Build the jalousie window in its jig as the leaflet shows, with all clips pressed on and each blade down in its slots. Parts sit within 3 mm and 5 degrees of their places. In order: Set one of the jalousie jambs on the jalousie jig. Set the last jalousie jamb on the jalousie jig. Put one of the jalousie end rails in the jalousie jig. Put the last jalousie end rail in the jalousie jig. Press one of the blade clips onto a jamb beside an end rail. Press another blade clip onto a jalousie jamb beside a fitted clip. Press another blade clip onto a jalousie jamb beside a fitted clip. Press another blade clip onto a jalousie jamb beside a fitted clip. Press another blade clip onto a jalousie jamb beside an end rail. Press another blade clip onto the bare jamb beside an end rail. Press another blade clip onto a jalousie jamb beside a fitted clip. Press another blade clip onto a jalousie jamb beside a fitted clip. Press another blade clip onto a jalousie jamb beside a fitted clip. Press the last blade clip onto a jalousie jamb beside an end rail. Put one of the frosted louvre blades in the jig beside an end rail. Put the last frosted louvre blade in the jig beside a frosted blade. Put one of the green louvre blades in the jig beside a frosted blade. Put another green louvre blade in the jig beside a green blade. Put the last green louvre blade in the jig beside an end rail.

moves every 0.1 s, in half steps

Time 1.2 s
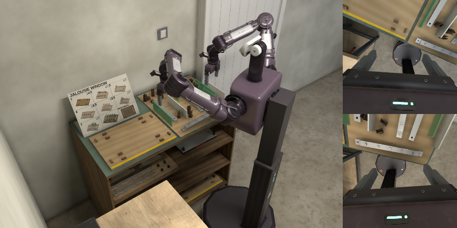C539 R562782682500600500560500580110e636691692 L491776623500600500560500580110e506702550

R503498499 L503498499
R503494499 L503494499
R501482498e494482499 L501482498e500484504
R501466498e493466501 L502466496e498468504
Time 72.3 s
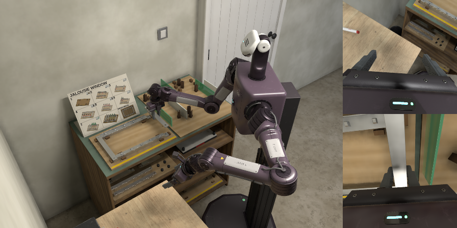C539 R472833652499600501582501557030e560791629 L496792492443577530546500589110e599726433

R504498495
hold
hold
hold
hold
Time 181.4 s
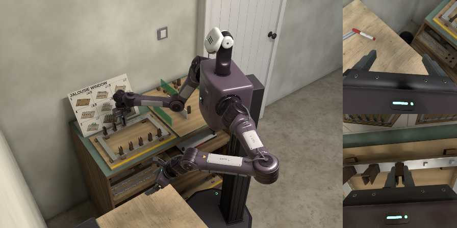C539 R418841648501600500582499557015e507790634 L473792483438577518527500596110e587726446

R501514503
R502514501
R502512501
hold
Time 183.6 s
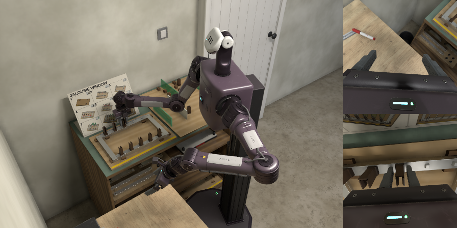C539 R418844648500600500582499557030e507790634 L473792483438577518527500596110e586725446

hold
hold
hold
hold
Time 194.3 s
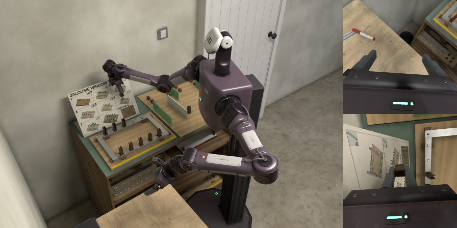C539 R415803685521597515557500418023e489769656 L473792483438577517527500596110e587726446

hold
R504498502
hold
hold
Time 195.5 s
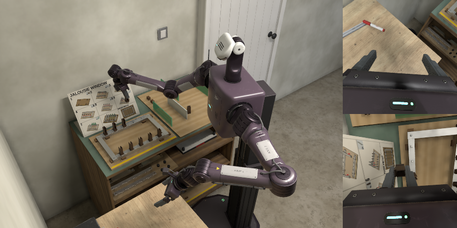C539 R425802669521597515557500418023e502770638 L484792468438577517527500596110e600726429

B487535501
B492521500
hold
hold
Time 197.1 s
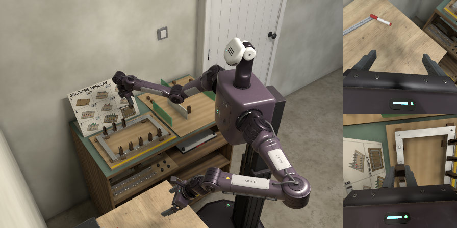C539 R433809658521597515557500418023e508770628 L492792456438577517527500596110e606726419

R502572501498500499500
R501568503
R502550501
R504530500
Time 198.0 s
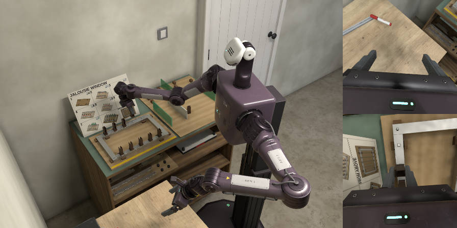C539 R433826658522597514557499418023e508772626 L492792456438577517527500596110e606726419

R503518499
R504538500
R504538500
R503528499
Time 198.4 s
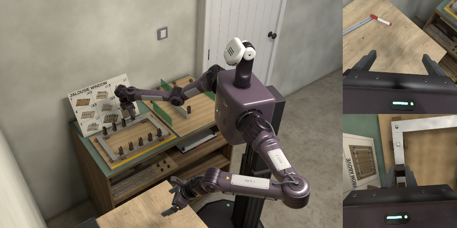C539 R433833658522597514557499418023e508772625 L492792456438577517527500596110e606726419

R503520499
R503516499
R503514499
R502514501
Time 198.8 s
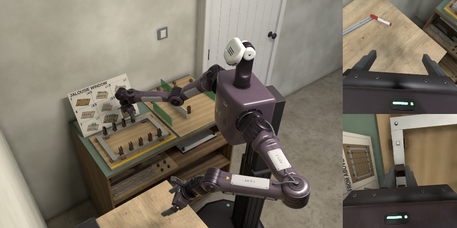C539 R433837658522597514557499418023e507771624 L492792456438577517527500596110e606726419

R502512501
R504510500
hold
R502510501
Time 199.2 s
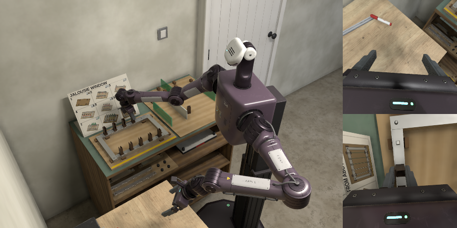C539 R433838658522597515557500418023e506770624 L493792456438576517527500596110e605726419

hold
hold
R502506501
R502502501
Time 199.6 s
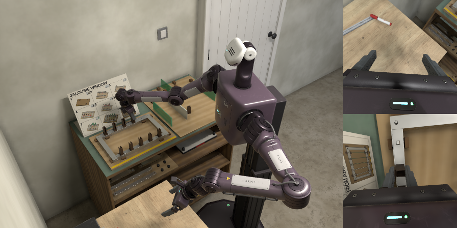C539 R433838658522596515557500418023e506770624 L492792456438577517527500596110e605725419

R502500501
R502498501
R503496499
hold
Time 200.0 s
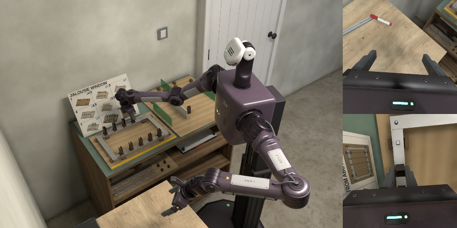C539 R433838658522596514557499418023e507771624 L492792456438577517527500596110e605726419

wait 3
R503498499
R503500499499500502515
hold
R502502501
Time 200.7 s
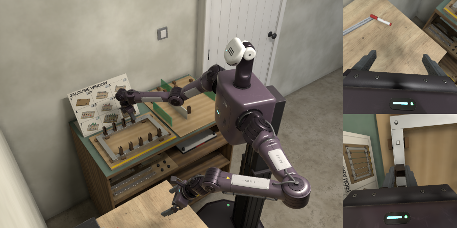C539 R433838658522597515557500418023e507771624 L492791456438577517527500596110e606726419

hold
hold
R504498500500500500500
hold
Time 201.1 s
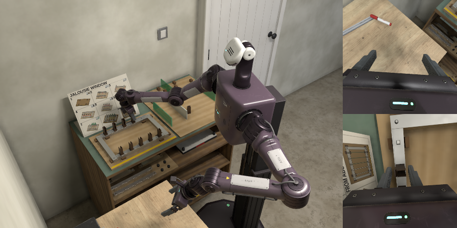C539 R433839658522597514557500418038e507771624 L492792456438577517527500596110e606726419

hold
hold
R503478499
R504458500
R513446506503490508500
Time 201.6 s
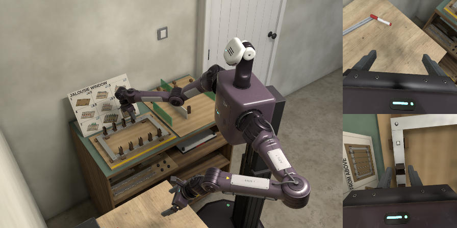C539 R433835658521597515557500418038e508772625 L492792456438577517527500596110e606726419

R523444512506480516500
R537462516512468523500
R546484520517458527500
R535496515512470518500
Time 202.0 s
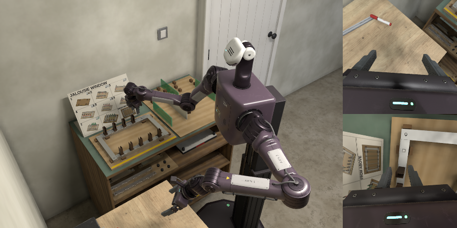C539 R440826661500597526573517434038e527786627 L492792456438577517527500596110e606726419

R514498508504488506500
hold
Re489494504
hold
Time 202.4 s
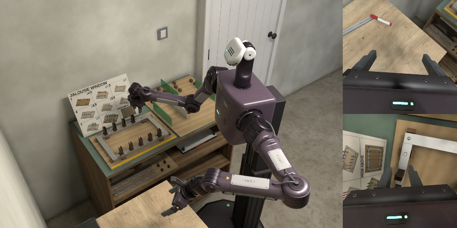C539 R441826662496596527576520438038e530787628 L492792456438577517527500596110e605725419

Re488492503
Re483490504
Re482490501
Re480488500
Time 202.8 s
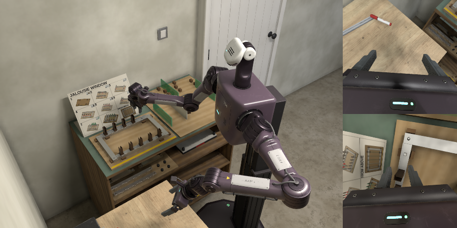C539 R441826662496596527576520438038e528785628 L492791456438577517527500596110e606726419

R511498505504492502492
R537500514510468502500
R563500521514450502500
R572498525513444499500
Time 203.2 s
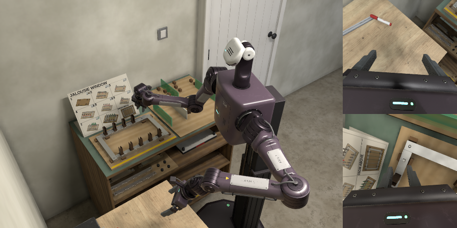C539 R446826664491595531585524453033e538790629 L492792456438577517527500596110e606726419

R572498525512442492500
R568500523511442490500
R568502523510442487500
R568502523510442487500
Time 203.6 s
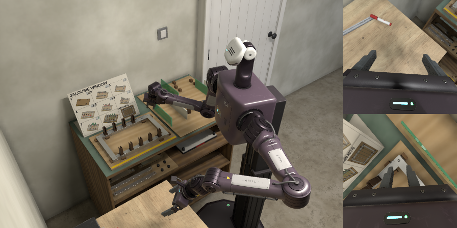C539 R464826670480593532598520502030e555795623 L492792456438577517527500596110e605725419

R571500522510444487500
R573500523509444484500
R575500524509444484500
R573502523508444482500
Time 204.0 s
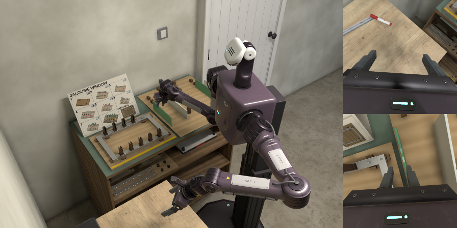C539 R480826675477593529589508545030e564798609 L492792456438577517527500596110e605725419

R571502522508444482500
R571500522508444482500
R573502523509444480500
R573502523509444480500
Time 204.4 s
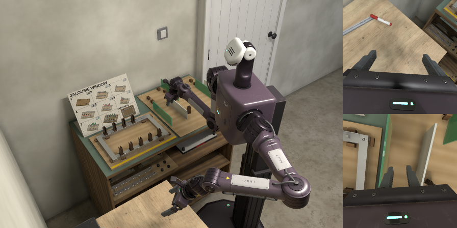C539 R496826679478594525561493579030e562798598 L492792456438577517527500596110e605725419

R575500524507444479500
R575502524508446477500
R573502523504446476500e492500503
R572504521494448473500
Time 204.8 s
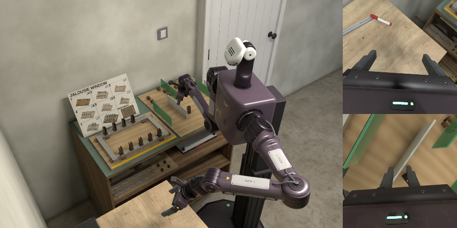C539 R512827684484596522521482596030e558798594 L492792456438577517527500596110e605725419

R569510517485452474500
R562522514480456476500
R550528511478462480500
R534526508484474486500
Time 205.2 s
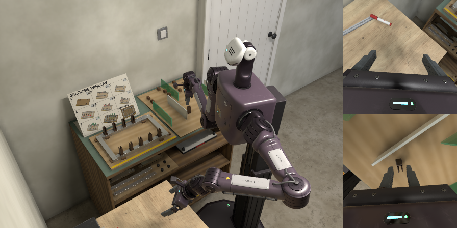C539 R525831687497600505484495599030e553798602 L492792456438577517527500596110e605725419

R522518505490486493500
R513508501495494498500
hold
hold
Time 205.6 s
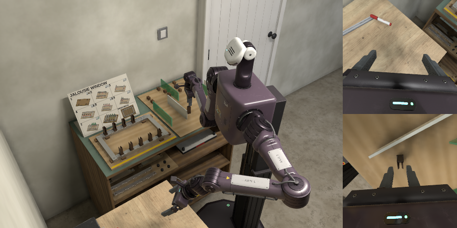C539 R528833687500600500477500597030e552798604 L492792456438577517527500596110e605725419

hold
hold
hold
R499502502
hold
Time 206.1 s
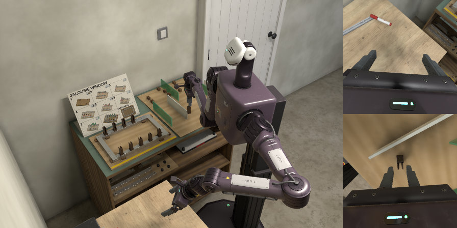C539 R527834687500600500478500597030e552798604 L492792456438577517527500596110e605725419

hold
hold
R501530503
R499560502
R500560500
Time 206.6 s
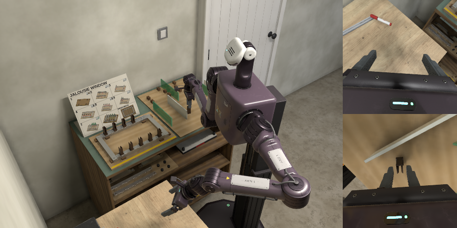C539 R527838688500600500478500597030e554798604 L492792456438577517527500596110e605725419

R502546501
R502534501
R502526501
R502514501
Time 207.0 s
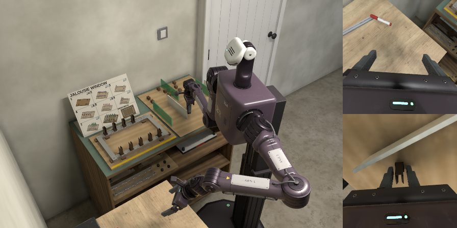C539 R527849688500600500478500597030e557798604 L492792456438577517527500596110e605725419

R502504501
hold
R503500499500500500470
hold
hold
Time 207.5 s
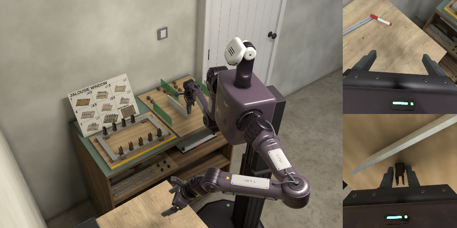C539 R527849688500600500478500597030e557798604 L492792456438577517527500596110e605725419

hold
hold
hold
R501492503
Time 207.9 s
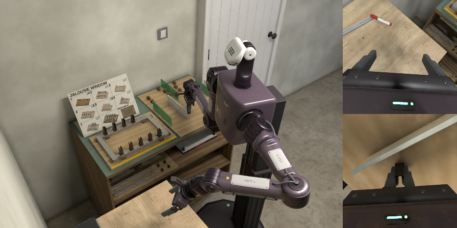C539 R527849688500600500478500597015e557798604 L492792456438577517527500596110e605725419

R501482503
R502468501
R502456501
R500456500
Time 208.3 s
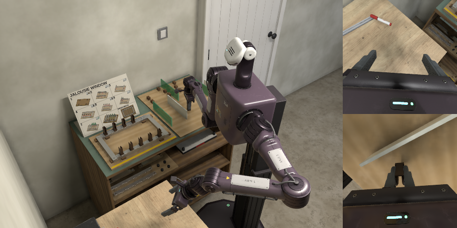C539 R527843688500600500478500597015e555798604 L492792456438577517527500596110e605725419

R502468501
R502482501
R502492501
hold
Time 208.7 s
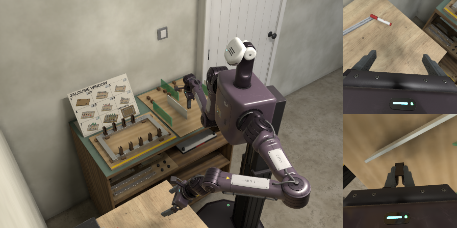C539 R527838688500600500478500597015e554798604 L492792456438577517527500596110e605725419

hold
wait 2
Re491500500
hold
R494490504505502502500
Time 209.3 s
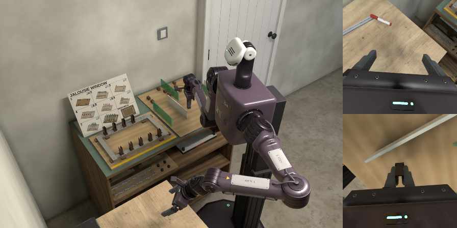C539 R527838688500600500478500597015e552798604 L492792456438577517527500596110e605725419

R483476508513508506500
R465458511523516512500
R443442514529524519500
R419446510521532522500
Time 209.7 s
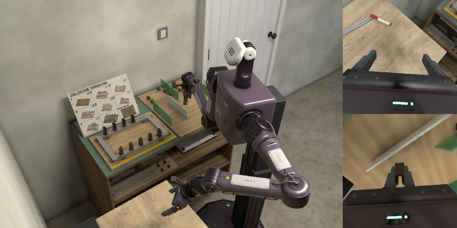C539 R519829690492598516490483598015e555798601 L492792456438577517527500596110e605725419

R397464505508542521500
R385484498496546520500
R384496491490546518500
R385498482488546517500
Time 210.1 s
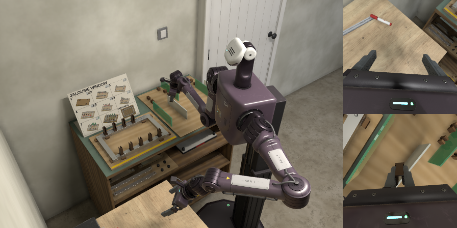C539 R498825690485597521521483596015e553798609 L492792456438577517527500596110e605725419

R387500474488544517500
R389502464486542516500
R394508458485542513500
R396514452485542509500
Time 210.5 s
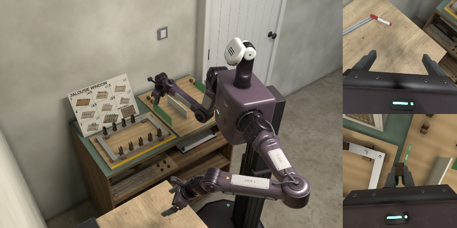C539 R469826682481597517558497582015e545796615 L492792456438577517527500596110e605725419

R401518448483540504500
R414520447479536493500
R435516449476530481500
R458508462480522476500
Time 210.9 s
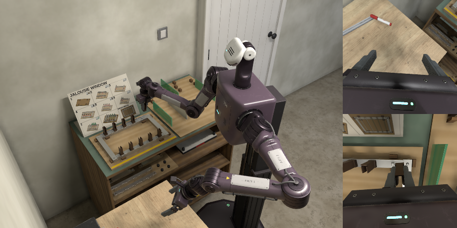C539 R451830672488599508576504564015e531790621 L492792456438577517527500596110e605726419

R477504477488512482500
R492500488493506490500
hold
hold
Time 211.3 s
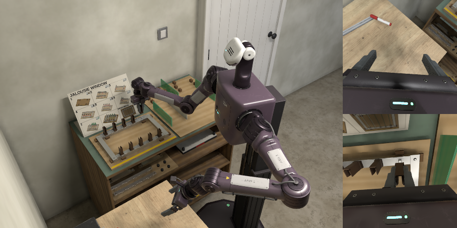C539 R446831667500600500582499557015e524786623 L492792456438577517527500596110e606726419

hold
hold
hold
hold
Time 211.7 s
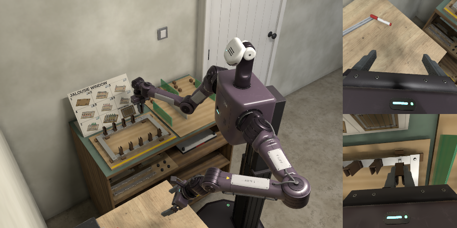C539 R446831667500600500582500557015e524786623 L492792456438577517527500596110e605726419

R501500498
hold
hold
R503518499
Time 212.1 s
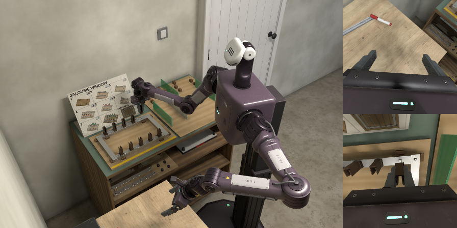C539 R446831667500600500582500557015e524786623 L492792456438577517527500596110e605726419

R504538500499500502500
R504540502
R502532501
R502522501
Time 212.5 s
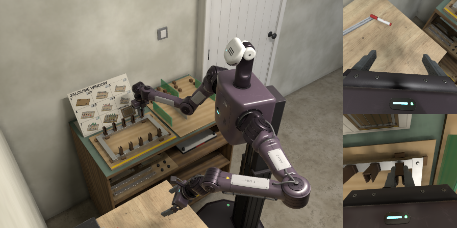C539 R446840667500600500582500557015e524786622 L492792456438577517527500596110e605726419

R503516499
R503512499
R503512499
R502514501
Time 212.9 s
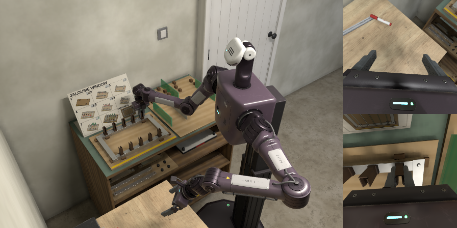C539 R446843667500600500582500557015e524786621 L492792456438577517527500596110e605726419

R502512501
R503510499
hold
hold
R503506499
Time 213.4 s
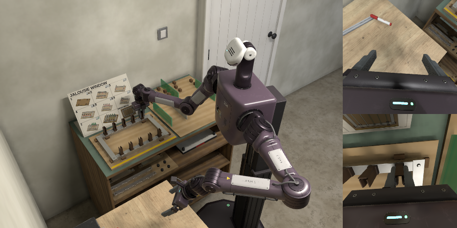C539 R446843667500600500582500557015e524786621 L492792456438576517527500596110e605725419

R503502499
R503500499
R503498499
R503496499
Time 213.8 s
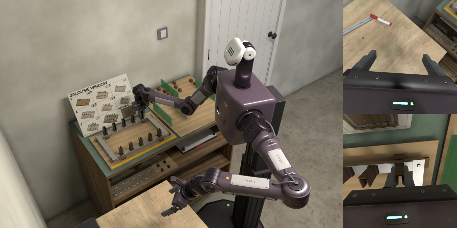C539 R446843667500600500582500557015e524786621 L492792456438577517527500596110e605726419

hold
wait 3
R500498500
R500500500500500500515
R500502500
